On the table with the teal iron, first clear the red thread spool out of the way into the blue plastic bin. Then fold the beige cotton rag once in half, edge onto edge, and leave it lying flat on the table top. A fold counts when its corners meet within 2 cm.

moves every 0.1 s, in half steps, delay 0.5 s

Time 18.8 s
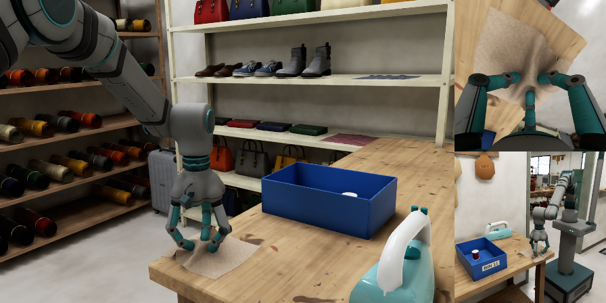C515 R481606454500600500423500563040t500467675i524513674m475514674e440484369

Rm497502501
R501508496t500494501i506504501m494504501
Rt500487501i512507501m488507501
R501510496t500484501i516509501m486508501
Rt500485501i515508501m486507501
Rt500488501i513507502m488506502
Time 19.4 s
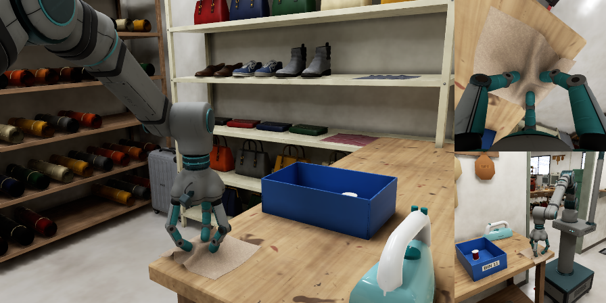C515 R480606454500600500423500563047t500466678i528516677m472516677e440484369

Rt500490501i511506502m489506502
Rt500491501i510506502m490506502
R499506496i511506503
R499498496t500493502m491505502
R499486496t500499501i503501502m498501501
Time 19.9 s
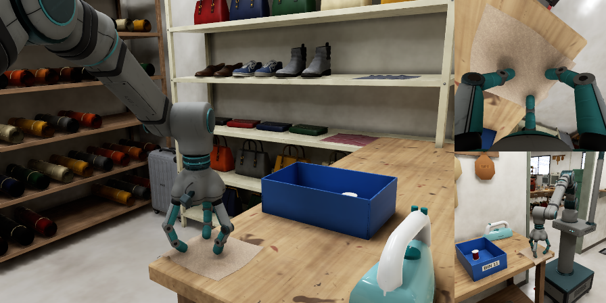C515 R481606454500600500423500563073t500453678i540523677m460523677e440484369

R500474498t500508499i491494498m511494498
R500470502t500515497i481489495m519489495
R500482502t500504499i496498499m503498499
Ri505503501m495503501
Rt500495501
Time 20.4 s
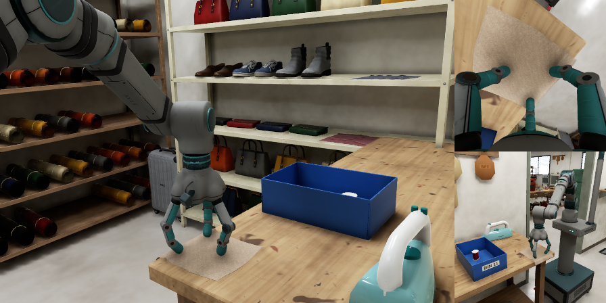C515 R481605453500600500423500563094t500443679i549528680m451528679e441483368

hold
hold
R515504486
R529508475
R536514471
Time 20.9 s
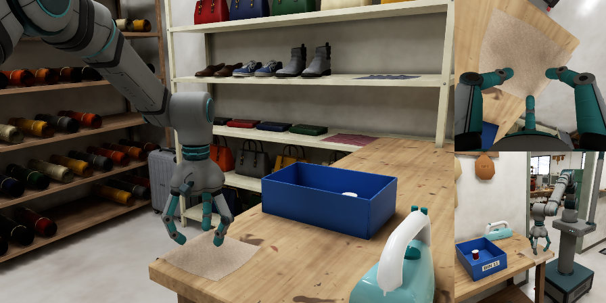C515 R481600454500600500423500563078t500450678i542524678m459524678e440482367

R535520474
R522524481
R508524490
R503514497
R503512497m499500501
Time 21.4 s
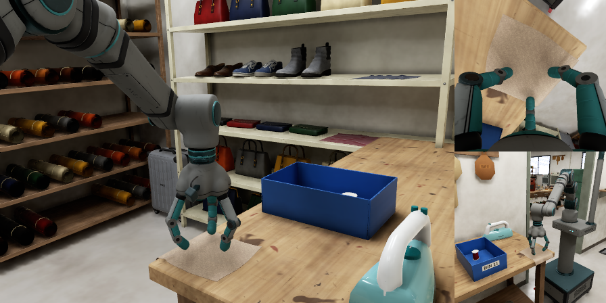C515 R485602450500600500423500563082t500449678i544525679m456525678e441481366

R506512492t500499501
R510512490m498500501
R511512487i499499501
R509512488t500497501m498499501
R506512490
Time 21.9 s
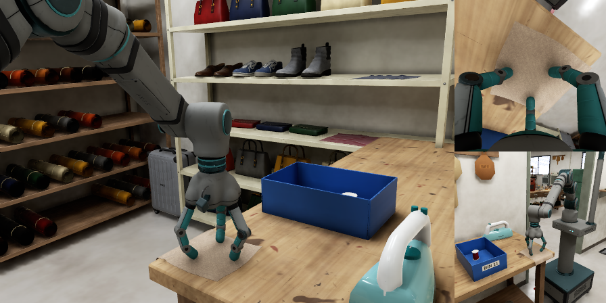C515 R489605447500600500423499563082t500450678i545526678m457526678e444482366

R501510494i500498501
R499502494t500497501
R499492496
R496480501t500499500m499499500
R493474506t500501500m501500500
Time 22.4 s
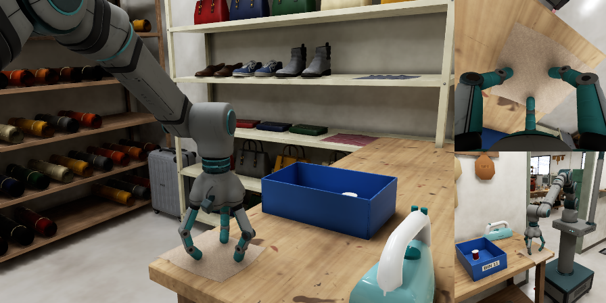C515 R492605445500600501423499563083t500450679i544527679m456526679e445482365

R495482505t500502499i500501499
hold
hold
hold
R486498511494500491500t500505500i496498500m505497499
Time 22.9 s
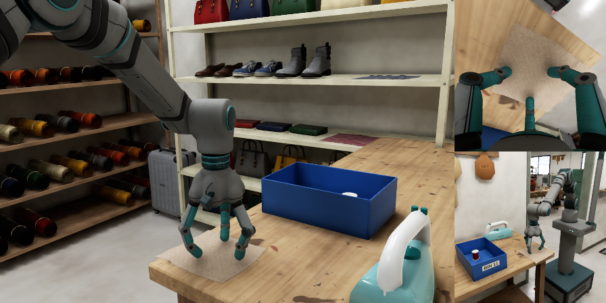C515 R491603445500600500423500564084t500447680i544525679m454525679e445481364

R470498523486500483500
R460496530483498479500t500505500i496498500m505497499
R458498532481500478500t500505500i496497500m504498500
R457496535480500476500t500501500i500499500m501500500
R456498533480500476500t500504499i495497499m505497499
R459498534482500475500t500501500i498499500m502499500
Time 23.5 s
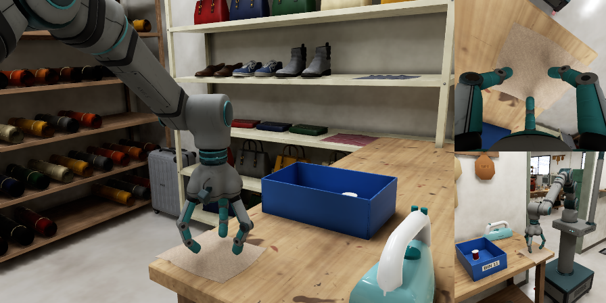C515 R490601446503600498423503564081t500450679i543525679m456525679e443480364

R459500534482500475500t500505499i495497499m505497499
R457500535481498478500t500499501i501501501m499501501
R458502532481498478500t500499501i501500501m499501501
R463512527480500474500
R472524521478500474500
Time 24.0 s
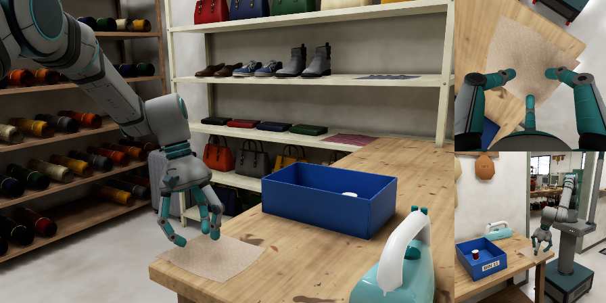C515 R479600454524595480426531560069t500456679i539522678m462522678e433489375

R482538512481500480500
R493546506488500484500
R502548500494500491500
R509544494497500497500
R518526488
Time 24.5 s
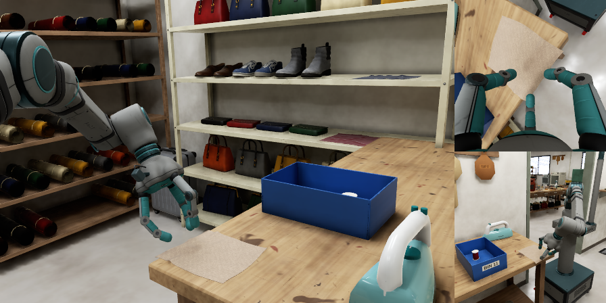C515 R468600463545582464437558552066t500457679i537521679m463521679e423507388

R521512483
R514502489
hold
hold
hold
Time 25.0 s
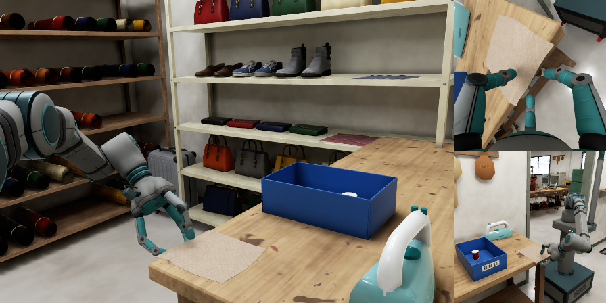C515 R467611464554571455445570545066t500457679i537521679m463521679e419525394

R500494500t500506500i495497500m505497500
R500488500
R498488500t500506500i495497500m505497500
R498488500t500506500i495496500m505496500
R500488500t500506500i495496500m505496500
R500488500t500506500i495496500m505496500
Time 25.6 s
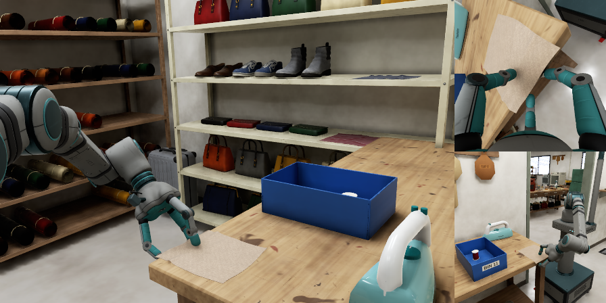C515 R470613461554571455445570545066t500457679i537521679m463522679e421523393

R500488500t500506499i494496499m505496499
R500486500t500506499i494496499m506495499
R500486500t500506500i494496499m505496499
R500488500i495496499m505496499
R502490498t500504501i496496500m505496500
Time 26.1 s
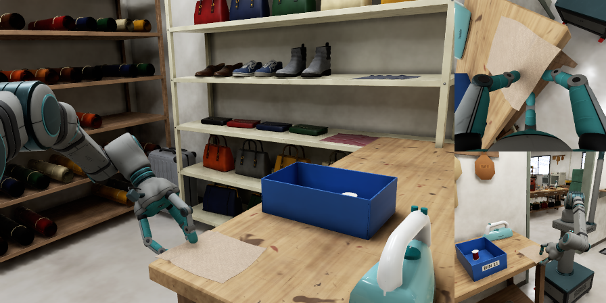C515 R469610462554571456445570545050t500467679i531519680m470519680e421521393

R505490497t500505500i496496500m504496500
R507490494t500506500i496495500m504495500
R507490494t500506500i495494499m505494499
R507492494t500506499i494492498m506492498
Rt500506499i494492498m506491498
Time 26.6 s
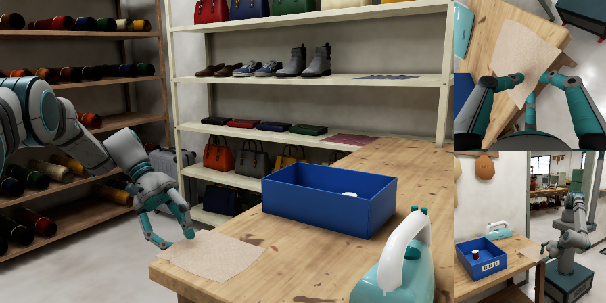C515 R469607462554571456445570545034t500476679i523515679m476515679e420519392

R509498494t500506500i494491498m506491498
Ri495496499m506490498
R506500492t500504500i496497500m507489498
R506500492t500505500i496497500m507488497
Rt500505500i496497500m508487497
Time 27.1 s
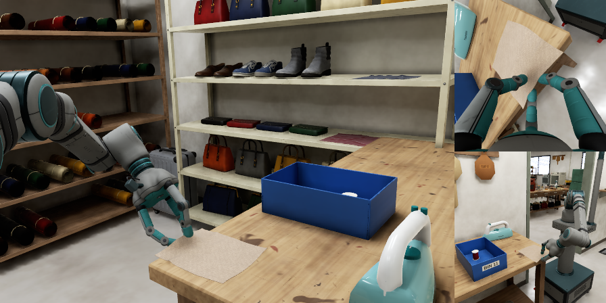C515 R469604462554572456444569545027t500484679i520517681m480517681e420517392

Rt500505500i495497500m509486496
Rt500506499i495497499
Ri494496499m510485496
Ri497498498
Rt500503498m511485495
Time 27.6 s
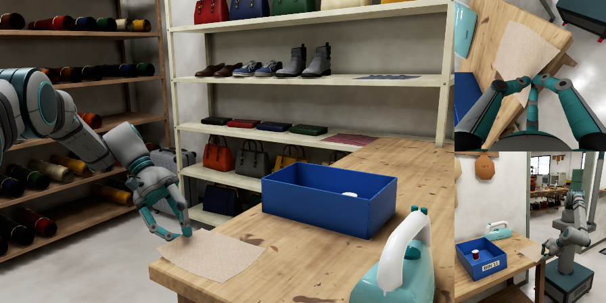C515 R469603462554572457444569545013t500491679i512507679m483519683e421516391

Rm512484495
hold
Rm513483495
Rt500505498i494495497m512483492
R506504488t500510495i488491493m518480487
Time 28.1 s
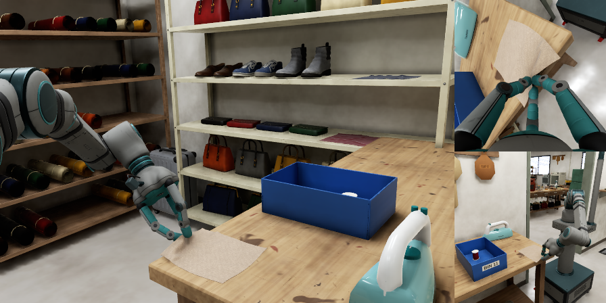C515 R469603463554572457444569545009t500494681i510508681m484518684e421516391

R502500491t500515492i482488489m524476482
R496494501t500516491i481487487m520483485
R495494503
R498496502
R500498500
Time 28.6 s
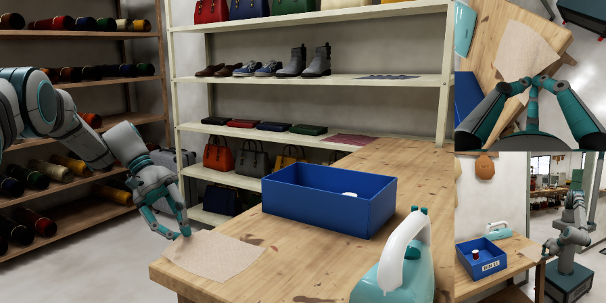C515 R469603462554572457444569545004t500495680i510508680m490513684e421516391

hold
hold
hold
R495500503
R490500509
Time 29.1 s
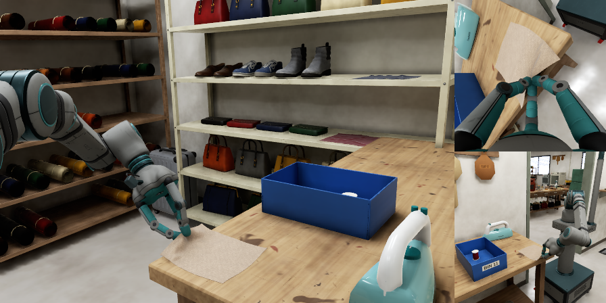C515 R469602462554571456445570545000t500495680i510508680m493510682e420517392

R486502511
R486502511
R488502509
R492498508
hold
R498500500
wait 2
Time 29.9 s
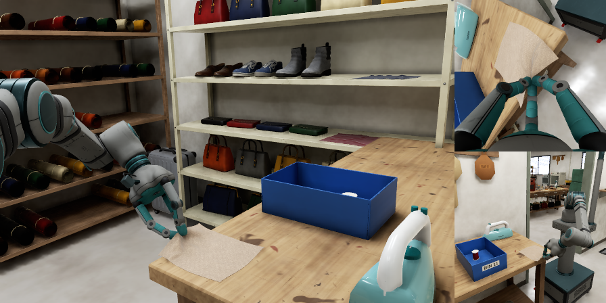C515 R466603464554571455445570545000t500495680i510508680m493510682e419521393

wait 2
R503498497506500507500
R505498497512500516500
R507494494519500522500
R508496492523500528500
R511494493523500530500
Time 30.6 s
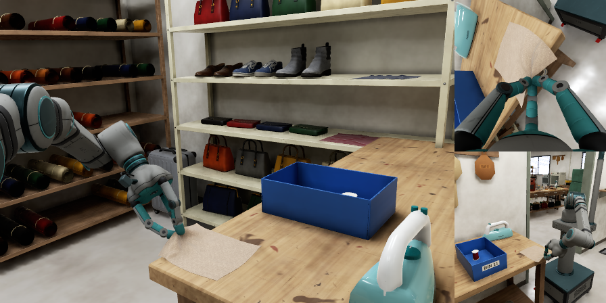C515 R465603465554571455445570545000t500495680i510508680m493510682e419522393

R510496491523500530500
R510496491525500529500
R510496491525500529500
R510496491523500530500
R512494491523500530500
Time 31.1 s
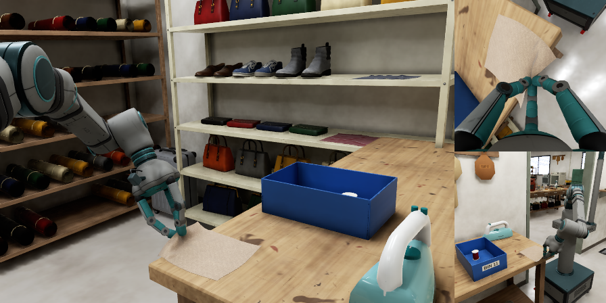C515 R466603464540586467433551554000t500495680i510508680m493510682e423508388

R514494491523500530500
R514496489523500530500
R514498489523500530500
R514498489523500530500
R516500488523500530500
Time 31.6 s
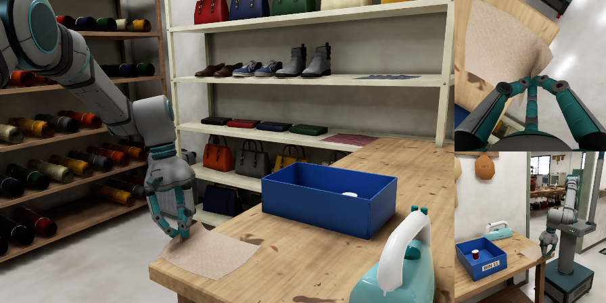C515 R468602463514598489423518562000t500494680i510507680m493509681e431491377

R518500488523500530500
R517500486523500530500
R517500486523500530500
R519502483523500530500
R524502480521500530500
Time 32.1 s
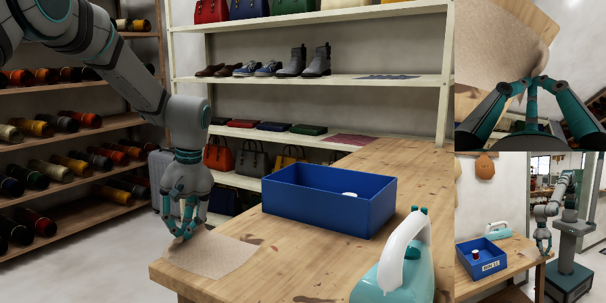C515 R471602461486598511423482562000t500494681i510507680m494509681e439483368

R533502476520500526500
R540502470517500521500
R545500465509500514500
R550500460
R552500459
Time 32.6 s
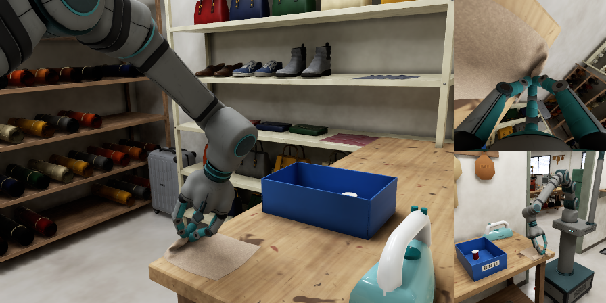C515 R475602457461586532433449554000t500494681i510507680m494509681e451482363

R552500459
R552500459
R551502462
R538506471
R526510480
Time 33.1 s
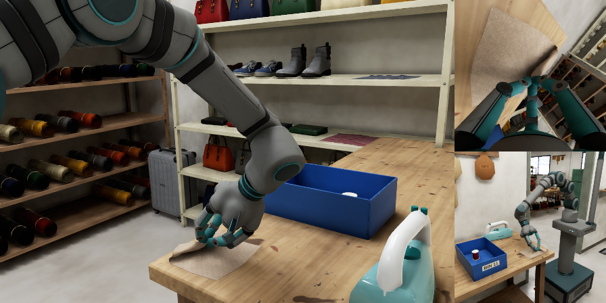C515 R487602448450576541441435548000t500494681i510507680m494509681e462485359

R514506489
hold
hold
hold
hold
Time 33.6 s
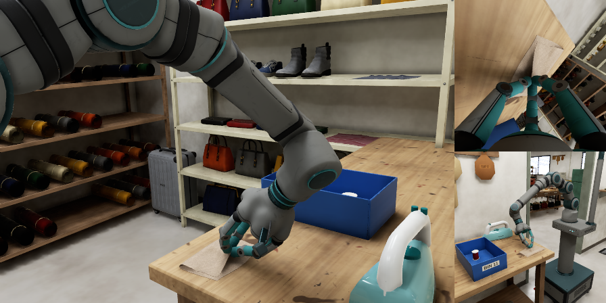C515 R500603439450576541441435548000t500494681i510507680m494509681e468487355

Ri482489488m517485487
R500500500t500510493i488492491m511488490
Rt500498496i498498495m499495495
Rt500490498i505502498m491500498
Rt500489499i506503500m490501499
Rt500490500i506504502m490502501
Rt500496500i503502501m496501501
Rt500500501
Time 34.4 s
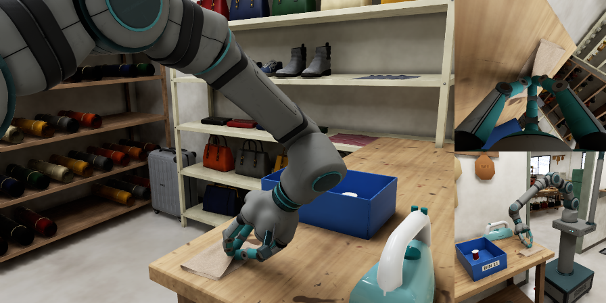C515 R501603438450577540441436548000t500493680i510506680m494509680e469487355

R502500498t500497501i503502500m498502500
R512496489
R524492480500500498500t500493500i505503500m495503500
R530478477496500493500t500480499i514508500m486508500
R528460477491500488500t500473499i523513500m477513500
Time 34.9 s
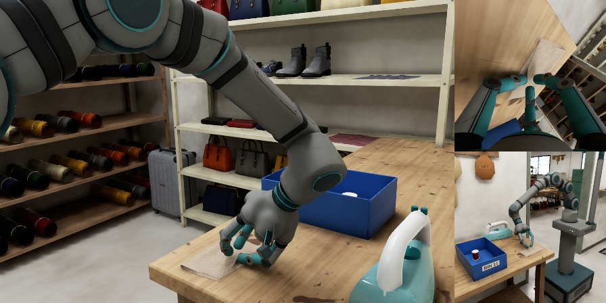C515 R501603438450577540441436548018t500481678i516509679m484509679e469488355

R515442484483500481500t500470500i530517500m470518500
R498432490480498476500t500473500i527516500m472516500
R481426496478498474500
R469428497478500474500t500491500
R465430498477500472500m497502500
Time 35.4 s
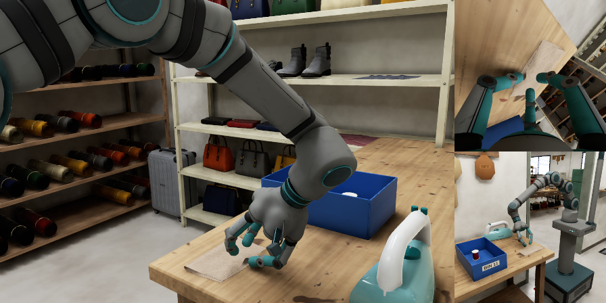C515 R506600433453579539439439550040t500468679i525514679m476514679e470486353

R465432498477500472500
R467438497480500476500
R471446498481498480500
R477458499484498485500
R484470500490500490500
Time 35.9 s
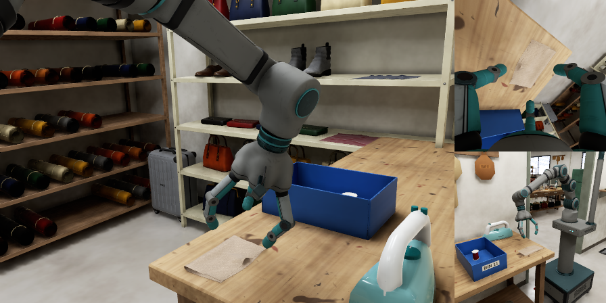C515 R504582431472593523427464559108t500436679i555532679m444532679e456473347

R491484498495500495500
hold
R500500500500500500500
hold
hold
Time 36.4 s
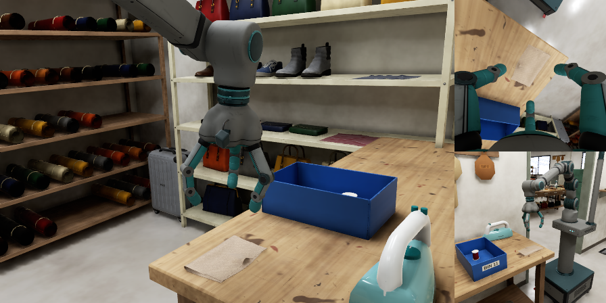C515 R497567429491599507423489562109t500436679i555532679m444532679e443466343

hold
hold
hold
hold
hold
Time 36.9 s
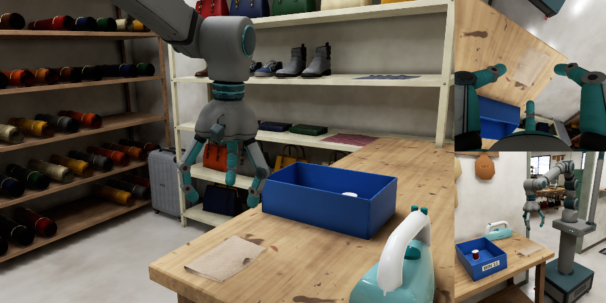C515 R496566429493600505422491563109t500436679i555532679m444532679e441465342

hold
hold
hold
hold
hold
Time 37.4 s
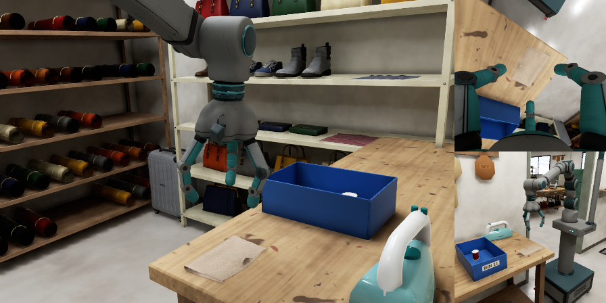C515 R496566429493600505422491563109t500436679i555532679m444532679e442465342

done
